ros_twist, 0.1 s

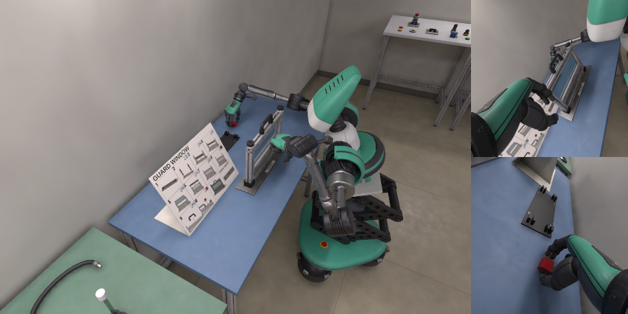R 718 -232 781, 0 0 -100, 46 89 0, 41, tips 15 18 124, 23 74 126, 6 75 125, -10 40 66, -21 39 60. L 372 350 1074, 13 -21 -97, -51 82 -25, 28, tips 15 -26 125, 24 -69 126, 7 -68 125, -10 -41 65, -21 -39 59. Base. Camera 330 1205 1791, 19 -73 -65, -97 -25 -1

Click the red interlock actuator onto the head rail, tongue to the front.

right_twist: {linear: {x: 0.000, y: 0.000, z: 0.000}, angular: {x: 0.00, y: 0.00, z: 0.00}}
right_gripper: {position: 0.033}
right_thumb: {thumb_x: 0.000, thumb_y: 0.020, thumb_z: 0.000}
right_index: {index_x: 0.000, index_y: -0.030, index_z: 0.000}
right_middle: {middle_x: 0.000, middle_y: -0.020, middle_z: 0.000}
right_ring: {ring_x: 0.000, ring_y: 0.000, ring_z: 0.000}
right_little: {little_x: 0.000, little_y: 0.000, little_z: 0.000}
left_twist: {linear: {x: 0.000, y: 0.000, z: 0.000}, angular: {x: 0.00, y: 0.00, z: 0.00}}
left_gripper: {position: 0.028}
left_thumb: {thumb_x: 0.000, thumb_y: 0.000, thumb_z: 0.000}
left_index: {index_x: 0.000, index_y: 0.000, index_z: 0.000}
left_middle: {middle_x: 0.000, middle_y: 0.000, middle_z: 0.000}
left_ring: {ring_x: 0.000, ring_y: 0.000, ring_z: 0.000}
left_little: {little_x: 0.000, little_y: 0.000, little_z: 0.000}
cmd_vel: {linear: {x: 0.000, y: 0.000}, angular: {z: 0.00}}
